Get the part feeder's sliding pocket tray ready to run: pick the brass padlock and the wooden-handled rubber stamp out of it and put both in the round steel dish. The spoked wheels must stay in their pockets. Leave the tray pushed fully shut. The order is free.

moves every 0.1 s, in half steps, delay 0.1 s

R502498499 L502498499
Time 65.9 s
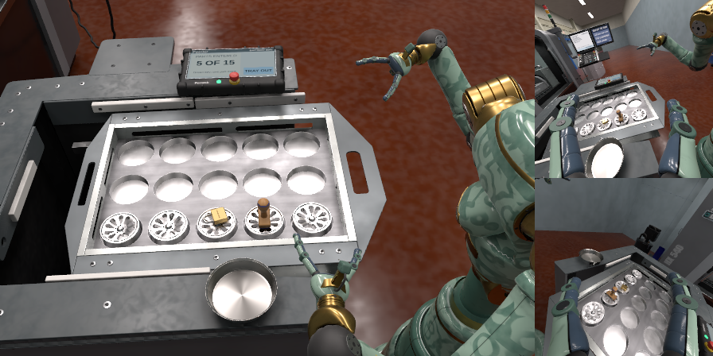C547 R550671477417515446446456572083t500451596i500549597e618706466 L515661361504507600594533494083t500550596i500451597e560701319

R502504499 L502504499
R502516499e500516500 L502516499e502514490
R502530499e501532502 L502532499e503530483
R502542499e502540499 L502544499e504540485
R502550499e504542494 L504548498e506542490
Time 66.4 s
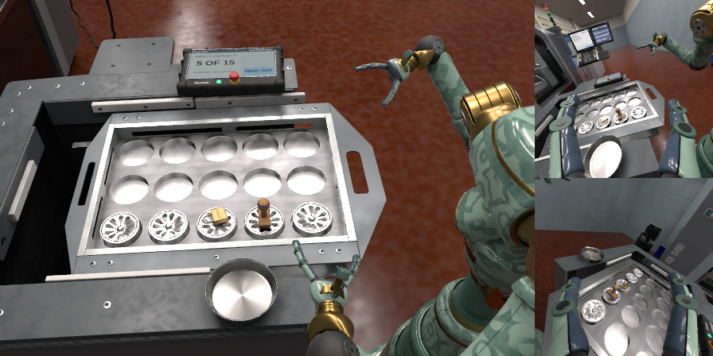C547 R549676477417515446446456572083t500451596i500549597e618710466 L515667361504507600594533494083t500550596i500451597e561704317

R504548498e502542495 L504548498e504542491
R504542498e499540498 L502544499e501542493
R502536499e499538503 L502538499e497538495
R502538499e498538501 L502536499e499538494
R502538499e500538500 L504536498e499538494
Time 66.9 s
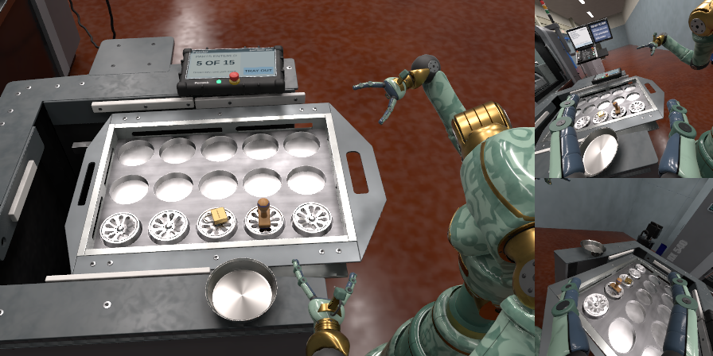C547 R549689477417515446446456572083t500450596i500549597e619721465 L515679361504507600594533494083t500550596i500451597e562715315

R504534498e499538503 L504534498e498538492
R504524500e497534508 L504524498e492534493
R503510501e497518508 L503510501e495518494
L503500501
hold
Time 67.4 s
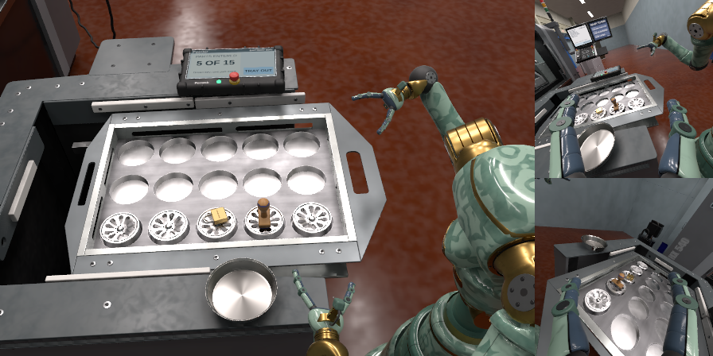C547 R549695477417515446446456572083t500450596i500549597e618730466 L515686361504507600594533494083t500550596i500451597e561724313

hold
hold
R486508494500502496500t500501500i500499500
R466518490500504491500
R442528487502508486500t500506502i500491503
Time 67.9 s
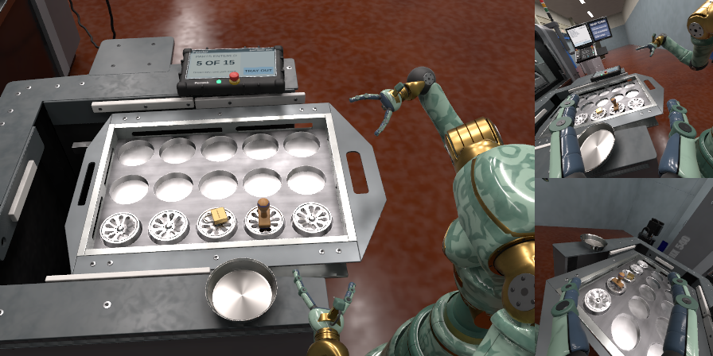C547 R547697476417517447445458572083t500451596i500548597e618730466 L515686361504507600594533494083t500550596i500451597e561724312

R424536482503510479500t500503500i500498500
R414542480501512475500t500507502i500490503
R409548479501514475500t500500499i500500498
R406550478503514474500t500505501i500492501
R407550479504514471500t500514502i500479501
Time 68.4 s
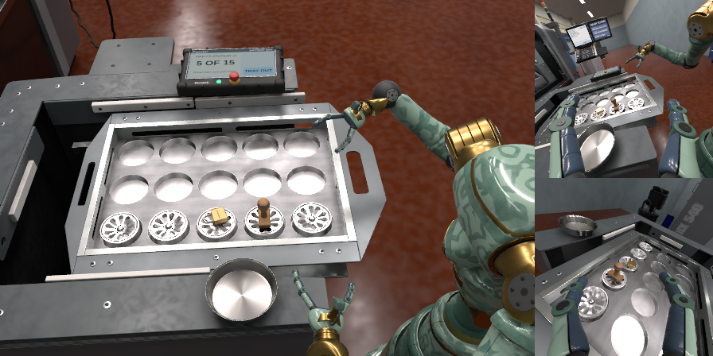C547 R524709472417535456445468578073t500457598i500541598e612728472 L515686361504507600594533494083t500550596i500451597e561724312

R409552479503516470500t500501500i500499500
R408552477503516470500t500508500i500487500
R410552476503516470500t500494497i500511497e409478523
R410552476502516468500t500503499i500496499e399484508
R409552474502516468500t500497498i500509498e393488491
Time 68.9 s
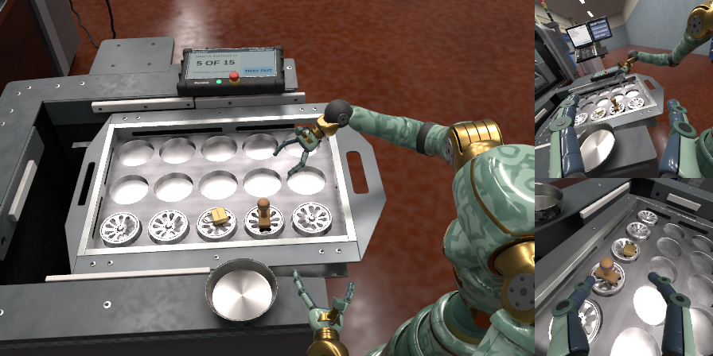C547 R498724466425558468450482585058t500463598i500532599e592721482 L515686361504507600594533494083t500550596i500451597e561724312

R411552473502516468500t500500499e387494471
R411552470503516465500i500504498
R412548468503516465500t500502500i500502499
R416542466503516470500t500508500i500493500
R424536469502514472500t500502500i500498500
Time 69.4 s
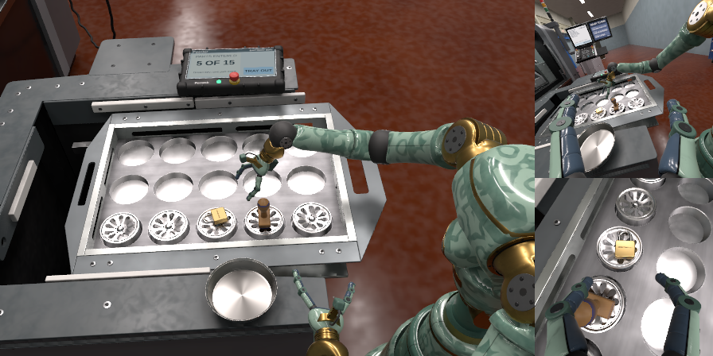C547 R473739460444580480460496592062t500464597i500537597e562719474 L515686361504507600594533494083t500550596i500451597e561724312

R444526477503510479500t500505500i500492500
R465516484502508486500t500497500i500500499
R485508492t500498500i500502500
R496502497
R502498499500500500500i500502500
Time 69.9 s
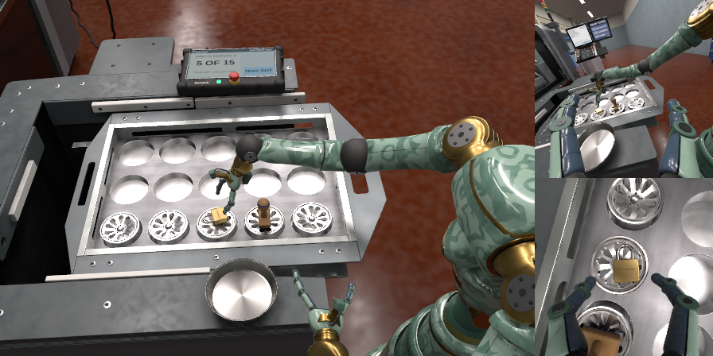C547 R461745455455588484467500594056t500466597i500533597e544713460 L515686360504507600594533494083t500550596i500451597e561724312

hold
R502500499t500502500i500498500
R499514498t500501500i500499500
R496530497500502500500i500499500
R493542495t500505500i500492500
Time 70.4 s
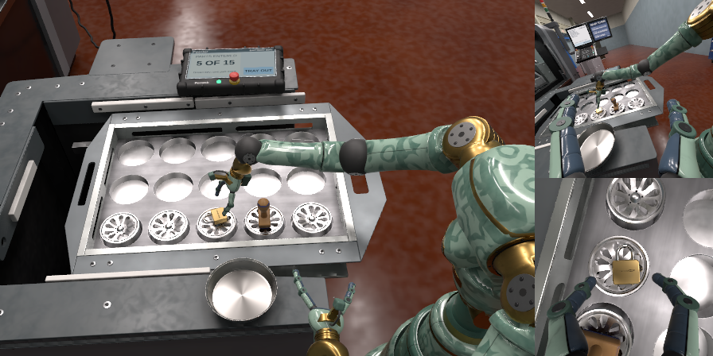C547 R461747455455588484467500594056t500467597i500533597e544713460 L515686361504507600594533494083t500550596i500451597e561724312

R490548494500502500500t500499500i500499500
R492542493500502500500t500504500i500493500
R496532496500502500500t500498500i500503500
R499516498
hold
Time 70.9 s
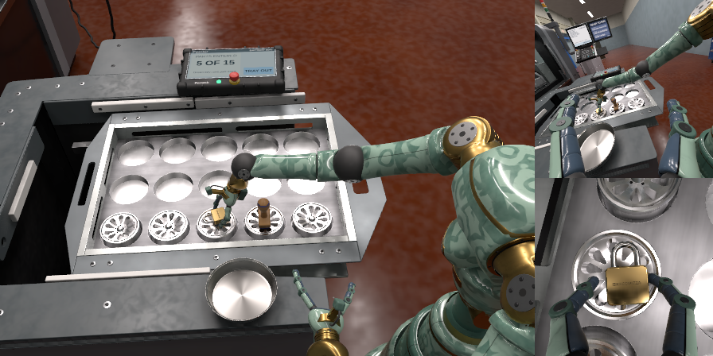C547 R458758454455588485469500595050t500469597i500529597e540712454 L515686360504507600594533494083t500550596i500451597e561724312

Ri500503500
Rt500505500i500495500
hold
hold
R504500500t500502500i500495500
Rt500503500i500495500
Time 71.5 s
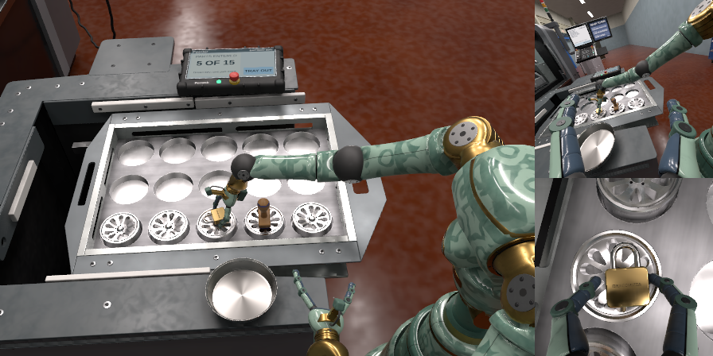C547 R458758454455588485469500595046t500472597i500529597e540712453 L515686360504507600594533494083t500550596i500451597e561724312

Ri500495500
Rt500504500i500500501
Rt500505500
Rt500505500
Rt500505500
Rt500506500
Rt500502500i500499500
Rt500513496i500481496
Rt500523490i500465486
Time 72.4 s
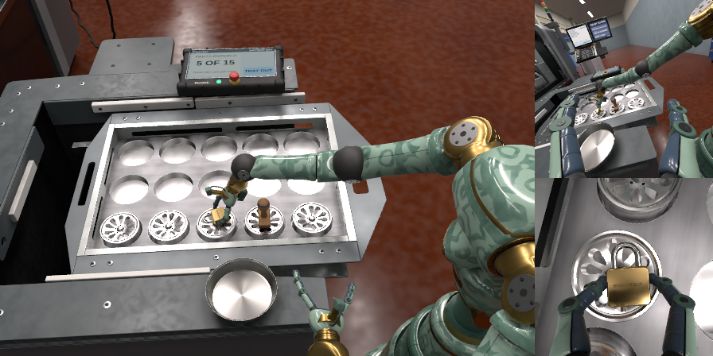C547 R458758454455588485469500595038t500479597i500528597e540712453 L515686360504507600594533494083t500550596i500451597e561724312

Rt500529483i500457476
Rt500528484i500458477
Rt500528484i500457476
Ri500458477
hold
R504496500
R504482500
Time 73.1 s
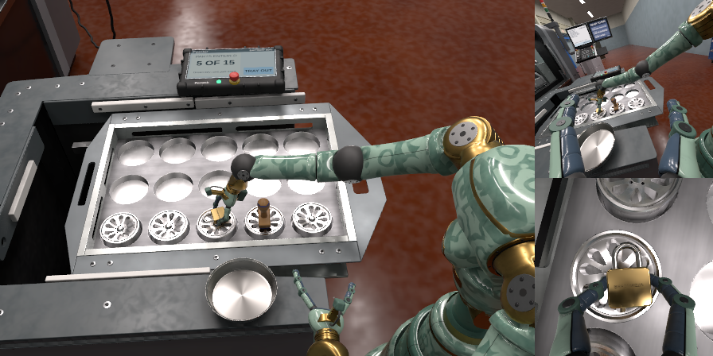C547 R458758454455588485469500595033t500482596i500527596e540712453 L515686360504507600594533494083t500550596i500451597e561724312

R504462500t500525488i500460481
R504438500t500518493i500469489
R504420496t500514496i500474493
R507410483t500518494i500470490
R512410465t500521491i500466487
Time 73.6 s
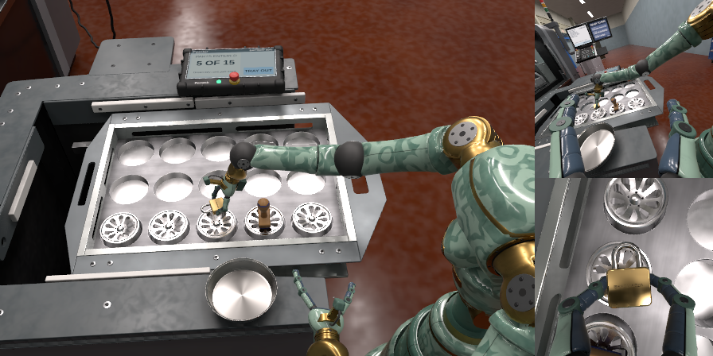C547 R458746453455588485469500595034t500481596i500527596e541711456 L515686361504507600594533494083t500550596i500451597e561724312

R518424442t500525488i500463483
R521444420500498500500t500527486i500460480
R523460408t500529483i500458476
R526470404500498500500t500529484e491506473
R526474404
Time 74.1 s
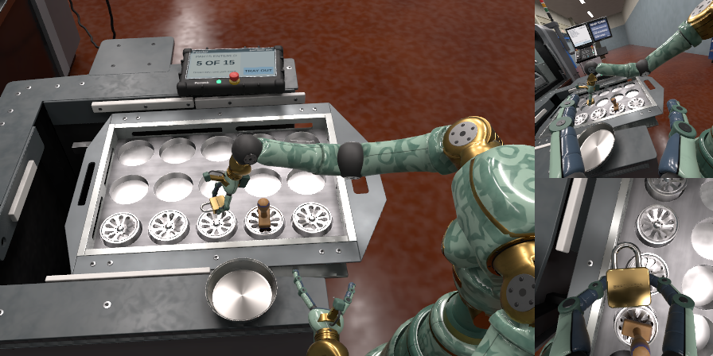C547 R462729436455588485469500595033t500482596i500526596e540711454 L515686360504507600594533494083t500550596i500451597e561724312

R525474403500498500500
R525476403
R525480403500498500500
R525486403
R526496404500498500500
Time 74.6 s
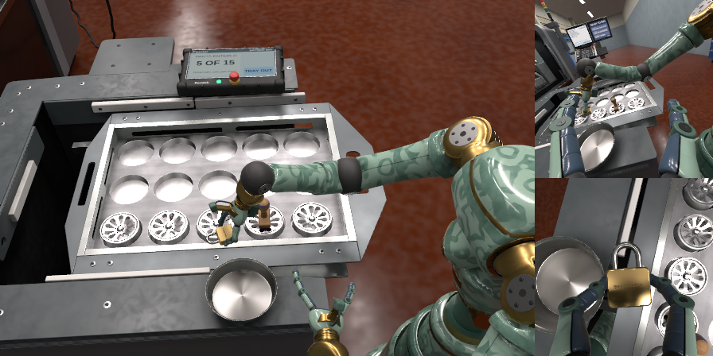C547 R468723409455588484467500594033t500482596i500526596e537713443 L515686360504507600594533494083t500550596i500451597e561724312

R524512414
R521526429
R515526450
R511518468
R506508486
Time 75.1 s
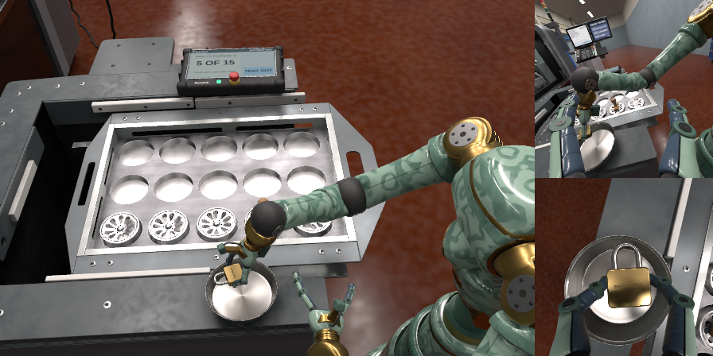C547 R473727388455588484466500594033t500482596i500526596e537715431 L515686360504507600594533494083t500550596i500451597e561724312

R503502496
hold
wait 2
R504498503
R504506503
R501520502e503502505
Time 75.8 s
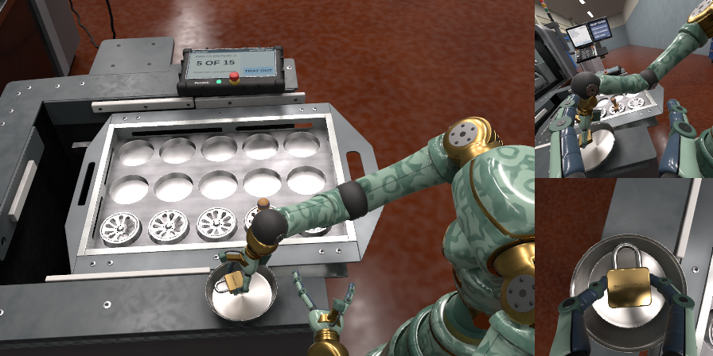C547 R473728386455588484466500594033t500482596i500526596e537716429 L515686360504507600594533494083t500550596i500451597e561724312

R500534500500498500500
R500542500
R500540500
R500530500 L503498501
R503518501t500516495i500475493
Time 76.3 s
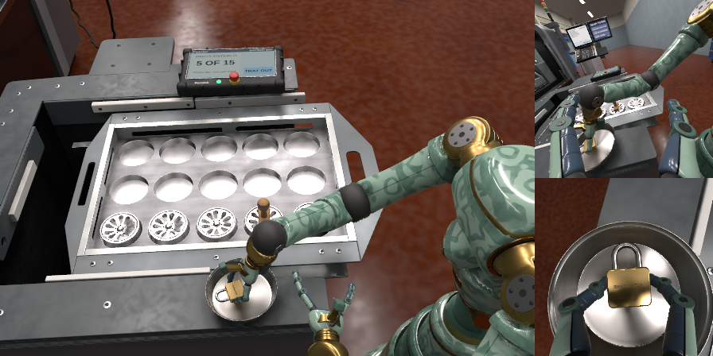C547 R473737385456588484465500594033t500482596i500526596e539718430 L515686360504507600594533494083t500550596i500451597e561724312

R503506501t500501500i500499500
Rt500498500i500502500
Rt500496500i500504500
Rt500488500i500507500
Rt500487500i500508500
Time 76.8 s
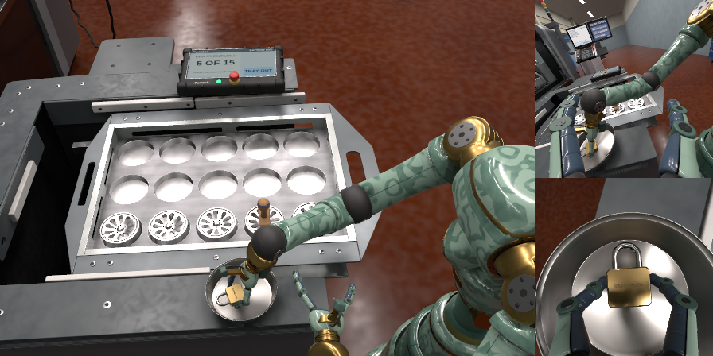C547 R473740385455588484465500594039t500479596i500529596e540719430 L515686360504507600594533494083t500550596i500451597e561724312

Rt500487499i500508500
Rt500494499i500506500
Rt500500501i500505500
Rt500503501
hold
Ri500496501
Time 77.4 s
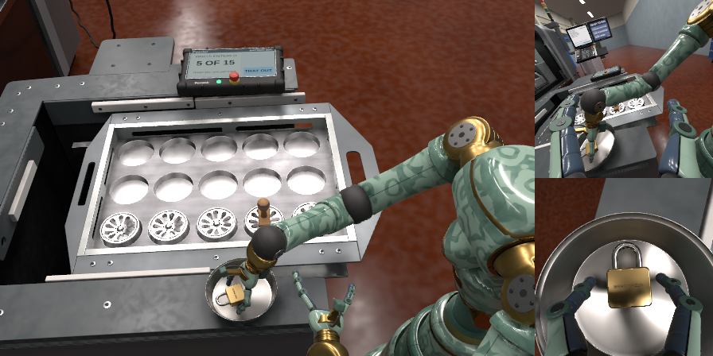C547 R473740385455588484465500594061t500467596i500538596e540719430 L515686360504507600594533494083t500550596i500451597e561724312

Rt500511499i500482500
R502490504t500523496i500463493
R503472501t500531490i500453482
R505452515t500491501i500507500
R508460521t500490500i500511500
R506482513t500489500i500513500
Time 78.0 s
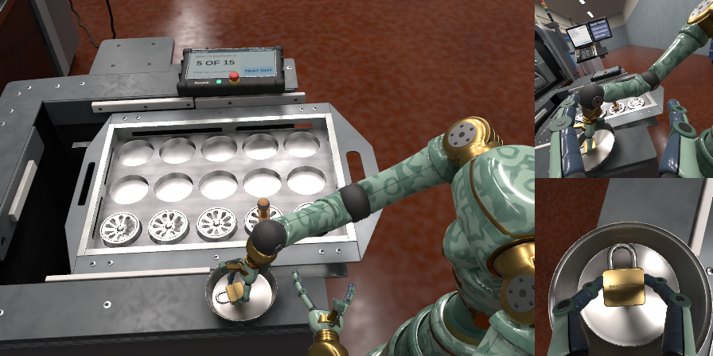C547 R473735386455588484465500594035t500476596i500522596e539718431 L515686360504507600594533494083t500550596i500451597e561724312

Rt500495500i500508500
R501498502t500500501i500502500
R503498501t500502500i500499500
Ri500498500
R504496503i500499500
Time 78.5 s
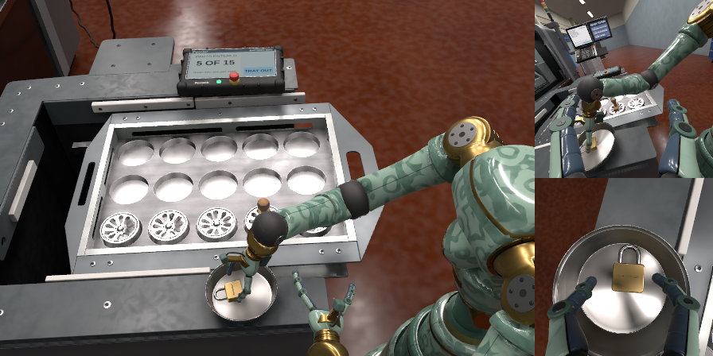C547 R473732388455588484465500594054t500468597i500533597e539718432 L515686360504507600594533494083t500550596i500451597e561724312

R503482505t500506500i500491500
R504468513t500501500i500498500
R511464539500498500500t500506500i500489499
R517470565501496497500t500498500i500502500
R523486587501496497500i500503500
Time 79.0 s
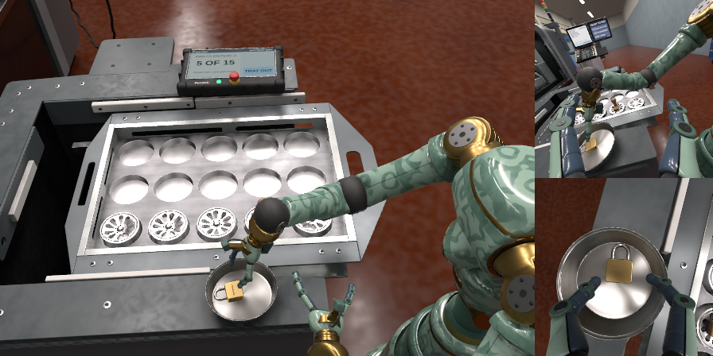C547 R475726393456588483464500593042t500473596i500525596e538717434 L515686360504507600594533494083t500550596i500451597e561724312

R527500598501494497500
R526506601503494496500
R526508601503494496500
R526508601500494496500e536500572
R528510600500494496500e538496571
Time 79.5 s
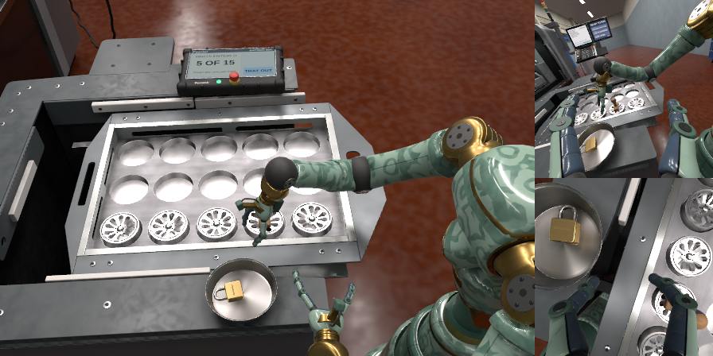C547 R482727420460590482460500591049t500470596i500530597e546720453 L515686360504507600594533494083t500550596i500451597e561724312

R528510600503494496500
R527508598503494496500
R523508591501494497500
R521508581501494497500
R517504561
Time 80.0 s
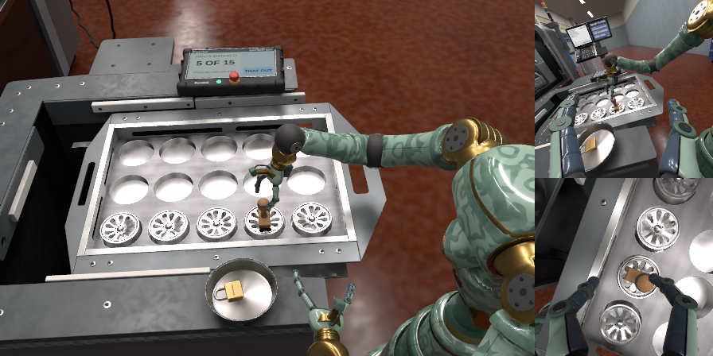C547 R488730446464591481454500589049t500470596i500530597e557719470 L515686360504507600594533494083t500550596i500451597e561724312

R513502538502498499500
R507500519
hold
hold
hold
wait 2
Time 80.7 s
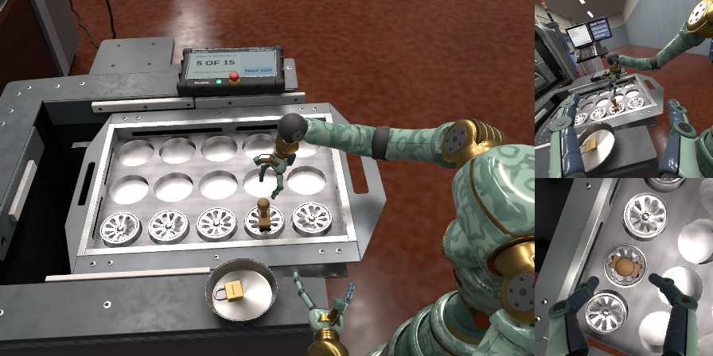C547 R490731454465592482453500588049t500470596i500530597e562717475 L515686360504507600594533494083t500550596i500451597e561724312

R504498498
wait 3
R499514498
R496532496t500502500i500498500
R495544494t500501500i500499500
R492548493i500498500
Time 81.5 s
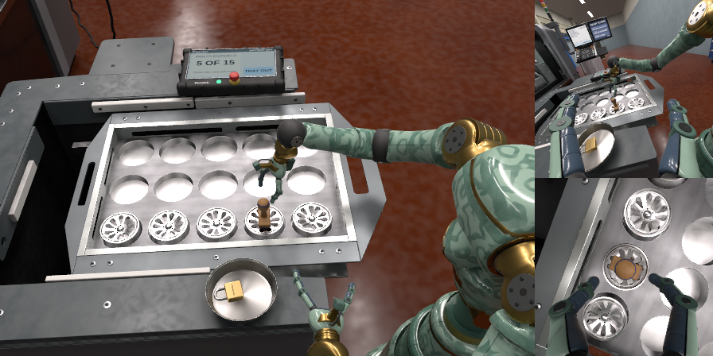C547 R489735453465592482453500588048t500470596i500529597e562718474 L515686360504507600594533494083t500550596i500451597e561724312

R492544493t500505500i500492500
R495534494t500499500i500499500
R498518496500502500500t500499500i500501500
Rt500499500
hold
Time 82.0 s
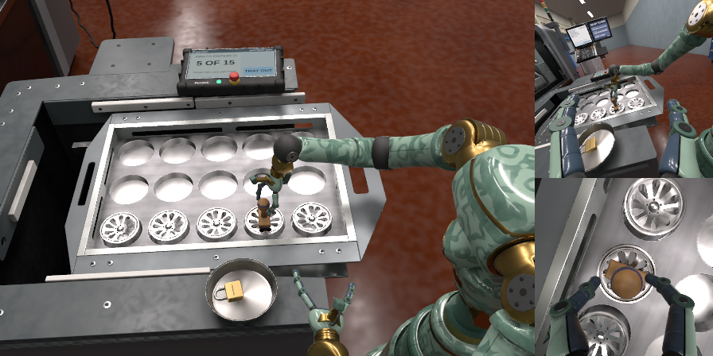C547 R488745452465592482454500589045t500471596i500527597e563722471 L515686360504507600594533494083t500550596i500451597e561724312

Rt500505500i500495500
Rt500505500i500495500
Rt500505500i500495500
Rt500505500i500495500
Rt500505500i500495500
Rt500505500i500495500
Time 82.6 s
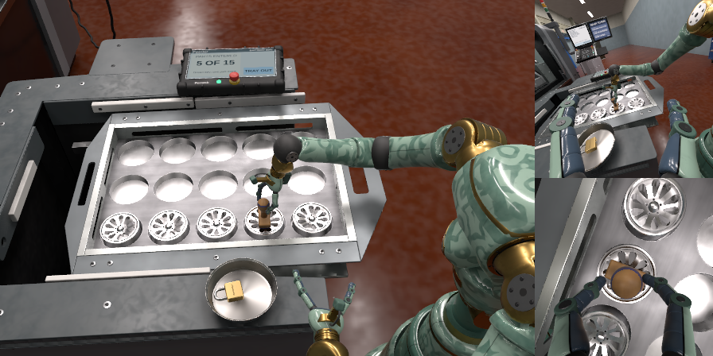C547 R488745452465592482454500589034t500477596i500522597e563722471 L515686360504507600594533494083t500550596i500451597e561724312

Rt500505500i500495500
Rt500503499i500495499
Rt500510497i500484495
Rt500517493i500475489
Rt500518493i500473488
Rt500519492i500474488
